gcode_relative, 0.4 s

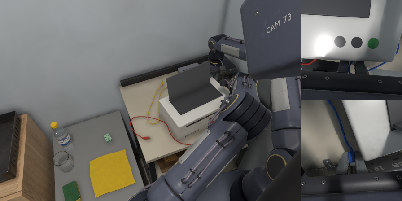R 634 -286 53, -5 0 -100, 9 100 0, 15. L 411 -253 46, 10 2 -100, 15 -99 0, 12. Base. Camera -79 183 825, 67 -12 -74, -27 -96 -9

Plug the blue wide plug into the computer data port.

T1 G91 G1 X-1.8 Y6.0 Z0.2 A0.0 B0.0 C0.0 S5.8
T2 G91 G1 X0.0 Y0.0 Z0.0 A0.0 B0.0 C0.0 S0.2
